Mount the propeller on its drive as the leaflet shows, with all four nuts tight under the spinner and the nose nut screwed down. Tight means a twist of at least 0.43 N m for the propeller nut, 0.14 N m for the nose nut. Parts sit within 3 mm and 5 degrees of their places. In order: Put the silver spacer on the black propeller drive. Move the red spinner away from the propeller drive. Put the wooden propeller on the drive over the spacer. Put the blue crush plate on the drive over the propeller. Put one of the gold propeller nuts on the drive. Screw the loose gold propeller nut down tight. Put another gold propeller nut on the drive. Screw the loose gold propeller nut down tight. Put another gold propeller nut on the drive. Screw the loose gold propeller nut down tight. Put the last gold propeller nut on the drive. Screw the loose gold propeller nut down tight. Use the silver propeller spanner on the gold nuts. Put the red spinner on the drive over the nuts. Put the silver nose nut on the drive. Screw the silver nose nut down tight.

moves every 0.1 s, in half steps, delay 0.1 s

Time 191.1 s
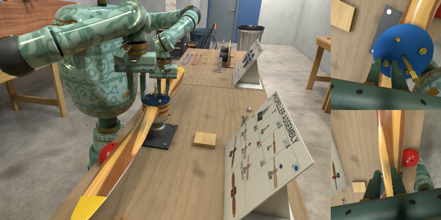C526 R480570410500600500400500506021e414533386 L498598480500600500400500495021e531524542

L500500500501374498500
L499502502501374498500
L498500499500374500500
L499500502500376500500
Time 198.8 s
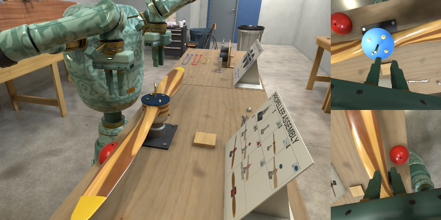C526 R463570417500600500403500523021e394533404 L494566482500600500563500578021e529497544

hold
R491500488 L505510507501498503513
R481498473 L513524517502496508500
R472498461 L526544531505492516500
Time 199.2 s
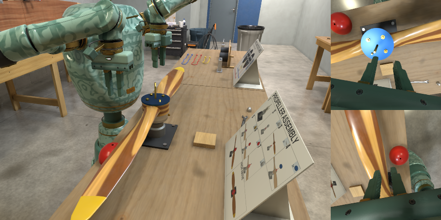C526 R462570415500600500403500523021e393533404 L494567483498600500562501578034e529498545

R468500455 L538562542505488524500
R472500456 L549580555507484529500
R479500468 L555590565509482533500
R488498481 L558594567513482535500
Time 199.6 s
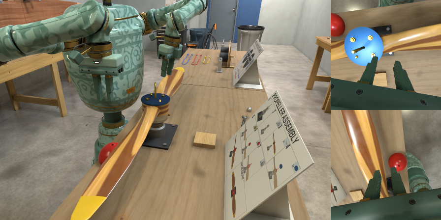C526 R456570405500600500403500523021e385533405 L504584494478597504552509585034e543513557

L557594566514482533500
L555592565514482533500
L552592566516484532500
L551594563518484533500
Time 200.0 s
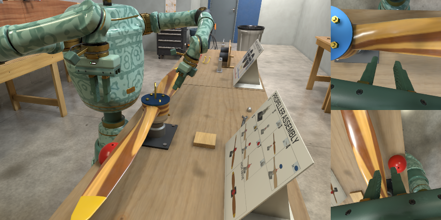C526 R455570404500600500403500523021e385533405 L515601506456590508540511591034e548526568

L546594556516484532500
L531592552517486530500
L509588544520486530500
L486578533518488529500
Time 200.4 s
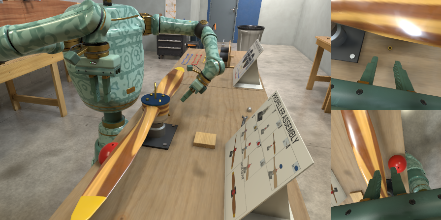C526 R455570404500600500403500523021e385533405 L523620517435575513528507596034e550542574

L468564523515490522500
L462542515512494516500
L468524507507496511500
L480508503
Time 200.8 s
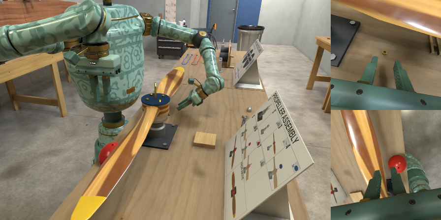C526 R455570404500600500403500523021e385533405 L517632522424563516521501598034e547554571

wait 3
L500500500
hold
L500500500
L500500500
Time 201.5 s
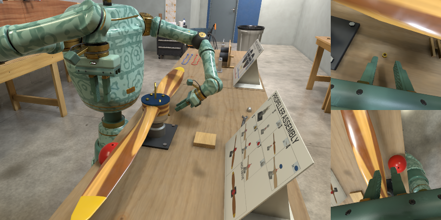C526 R455570404500600500403500523021e385533405 L515633522423561516520500598034e547556571

hold
L500500500
hold
L497500501500500500492
L490506501
L480514503
L468524505e497512498
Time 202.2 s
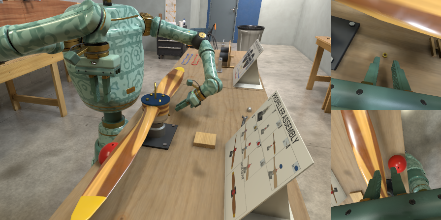C526 R455570404500600500403500523021e385533405 L515633522423561516520500598026e547556571

L459532507
L458532506
L465526505
L476518505
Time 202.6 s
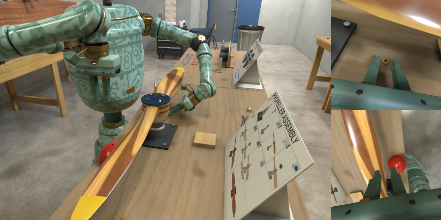C526 R455570404500600500403500523021e385533405 L506640523423561516521500598026e546561571

L486512504
L493506501
hold
hold
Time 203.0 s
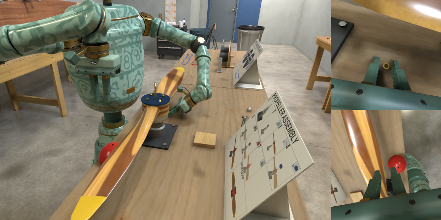C526 R455570404500600500403500523021e385533405 L504642523423561516520500598026e545562571

L499500502500500500481
hold
hold
hold
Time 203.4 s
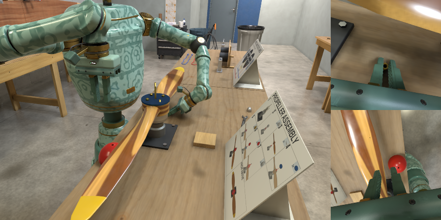C526 R455570404500600500403500523021e385533405 L503642523423561516520500598012e545562571

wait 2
L507494499
L520486497
L536472493
L550460489
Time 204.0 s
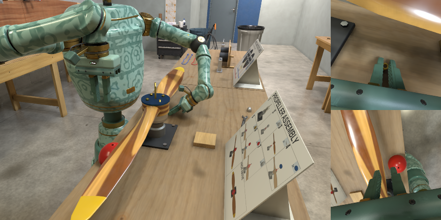C526 R455570404500600500403500523021e385533405 L506640523423561516520500598012e545561571

L563444485
L566430485500502500500
L554412485
L538398485
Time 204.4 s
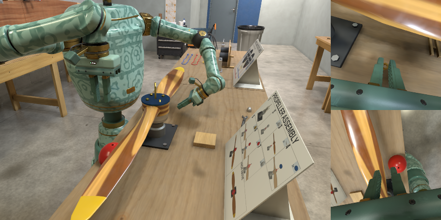C526 R455570404500600500403500523021e385533405 L519628520423562516521500598012e547554570

L512394479
L487400465502502501500e503442486
L467414445
R498500499 L454426423499502502500
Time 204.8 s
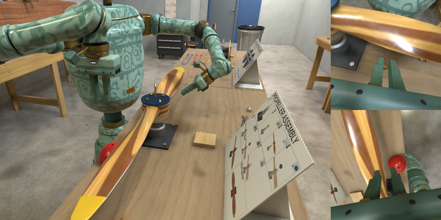C526 R455570405500600500403500523021e385533405 L520607514423562517522500598012e549542569

L444440409499502502500
L441446398
L436448393500502500500
L435450395
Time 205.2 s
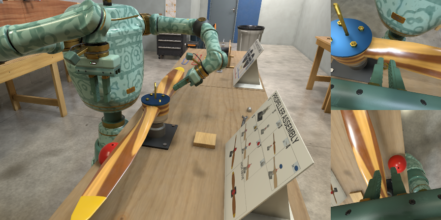C526 R455570404500600500403500523021e385533405 L509594495423561519523500597012e546537555

L438458398
L443466406e447492410
L455486422
L467508440498500499500
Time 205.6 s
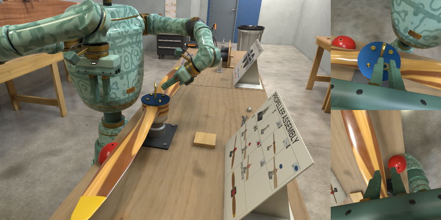C526 R455570404500600500403500523021e385533405 L497586474424561520524499597012e536536536

L480528461
L490536481
L498530496
L500520500
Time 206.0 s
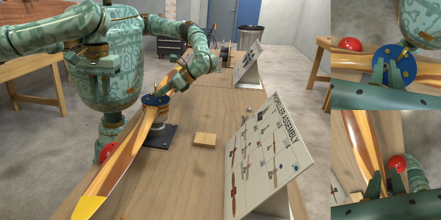C526 R455570404500600500403500523021e385533405 L493591467424562519524500597012e528539527

L502510501
hold
hold
hold
L499500502
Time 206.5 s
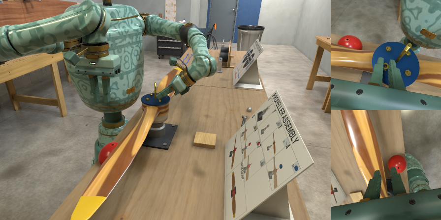C526 R455570404500600500403500523021e385533405 L493593467424562519524500597012e528541526

L500502504
L500504504
L500504504
L500506504
L501508503
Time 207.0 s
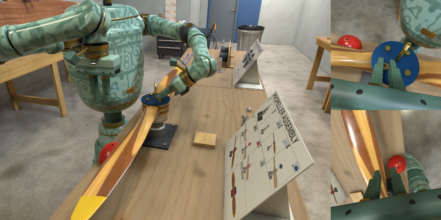C526 R455570404500600500403500523021e385533405 L493594468424562519524500597012e528541527

L499508502
L499506502
hold
L501504503
hold
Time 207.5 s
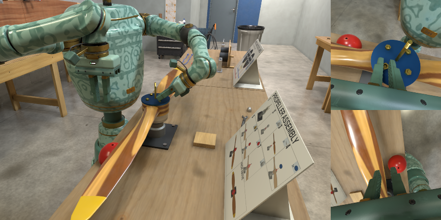C526 R455570404500600500403500523021e385533405 L493595468424562519524500597012e528542527

hold
L501502503500500500514
L501502503499500497511
L499502502497498480500
L499504502498494460500
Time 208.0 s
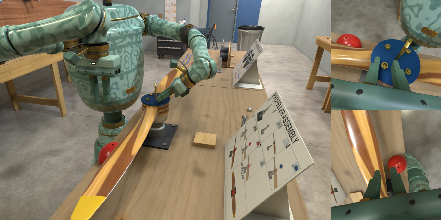C526 R455570404500600500403500523021e385533405 L494596468425563519524500597023e529541528

L500506500496488442500
L504506500493486434500
L504504500491484431500
L507502499490484432500
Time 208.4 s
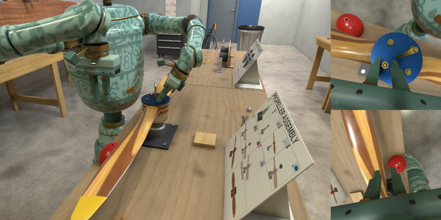C526 R455570404500600500403500523021e385533405 L494597468450586512517496599023e531530530

L505500498488480436500
L504500500491470442500e454426479
L503498499497440461500
L502498501500410484503
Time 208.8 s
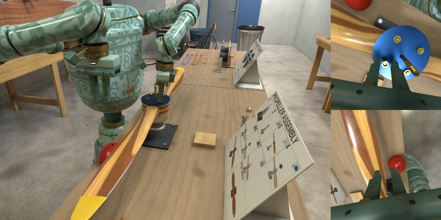C526 R455570404500600500403500523021e385533405 L495598468496600501495499600023e524512527

L502498501499392497500
L502500501500388500495
L500500500500388500500
L497500501500388500500
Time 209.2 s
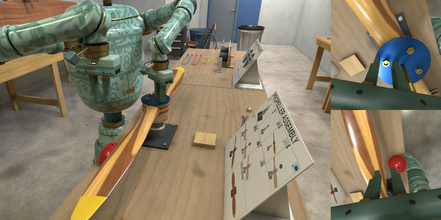C526 R455570404500600500403500523021e385533405 L496598468500600499435500576021e523511527

L497498501500388500500
L499498502500388500500
L499500502500386500500
L499500502500388500500
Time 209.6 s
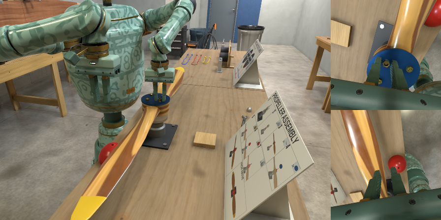C526 R455570404500600500403500523021e385533405 L495598468500600500400500505021e522511527

L498498499500388500500
L498498499500388500500e492490498
L500498500500388500500
L500498500500388500500
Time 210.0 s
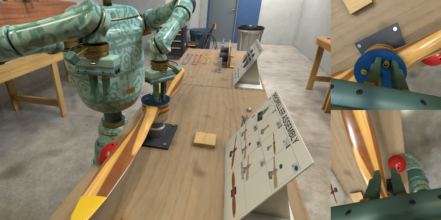C526 R455570404500600500403500523021e385533405 L495598468500600500427500431021e522510527

L499500502500388500500
L499502502500388500500
L501502503500388500500
L502500501500386500500
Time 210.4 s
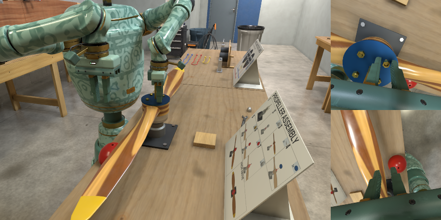C526 R455570404500600500403500523021e385533405 L495598468500600500509500400021e520508526

L499500502500386500500
L499502502500388500500
L499500502500400500500
L500498500500416500500
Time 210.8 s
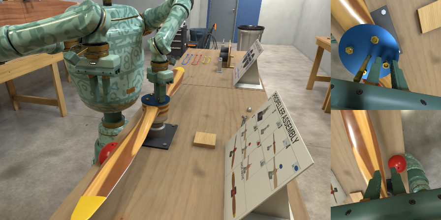C526 R455570404500600500403500523021e385533405 L495598468500600500572500430021e519507526

L500498500500448500500
hold
L499498502
hold
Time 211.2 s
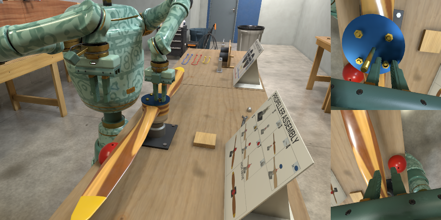C526 R455570404500600500403500523021e385533405 L495598468500600500593500464021e518506526

hold
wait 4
L499500502500550500486
L498502499500600500500
L498502499500622500500
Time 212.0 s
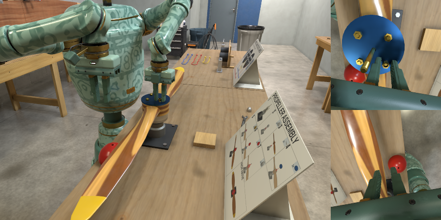C526 R455570404500600500403500523021e385533405 L495598468500600500588500452015e519507526

L497502501500624500500
L497502501500626500500
L497502501500626500500
L497502501500624500500
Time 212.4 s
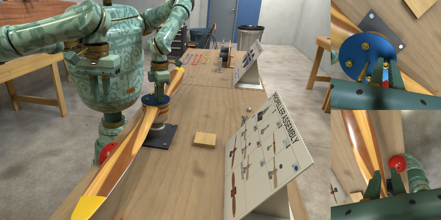C526 R455570404500600500403500523021e385533405 L495598468500600500519500402012e520509526

L498502503500624500500
L498502503500626500500
L498502503500626500500
L498502503500626500500
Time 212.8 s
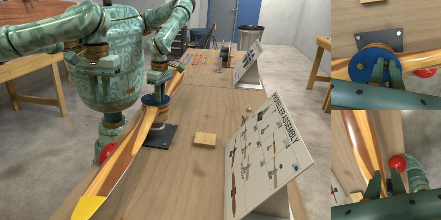C526 R455570404500600500403500523021e385533405 L495598467501600500427500431012e522510527

L498502503500626500500
L498502503500628500500
L498502503502626501500
L500502504502624501500
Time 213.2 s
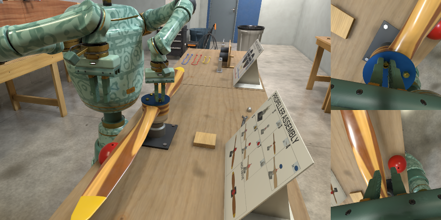C526 R455570404500600500403500523021e385533405 L495598467500600499400500504012e522511527

L500502504500626500500
L502502504500624500500
L502502504501626498500
L502502504501626498500
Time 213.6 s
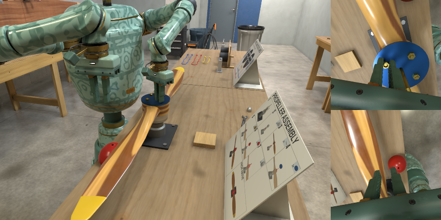C526 R455570404500600500403500523021e385533405 L495598467499600499450500586012e523513527

L502502504500624500500
L503502502500624500500
L503502502501626498500
L503502502501626498500
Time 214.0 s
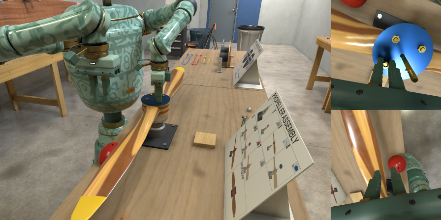C526 R455570404500600500403500523021e385533405 L495598467499600500525501597012e524513527

L504502500500608500514
L503502499500528500509e497496498
L503502499500436500500
L500500500501388498500
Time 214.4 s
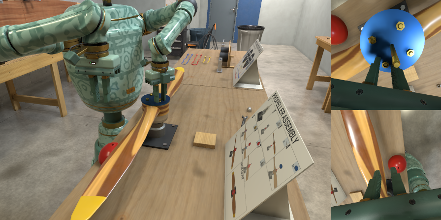C526 R455570404500600500403500523021e385533405 L495599467499600500578501563021e524513527

L499500502500380500500
L499498502500378500500
L499498502500378500500
L499498502500378500500
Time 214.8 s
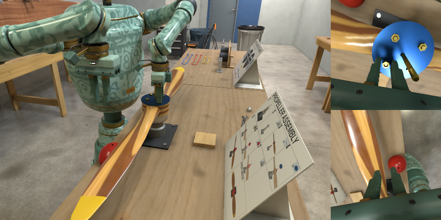C526 R455570404500600500403500523021e385533405 L495599467500600500495500600021e523512527

L499498502500380500500
L500498500500380500500
L502498501500378500500
L499498502500378500500
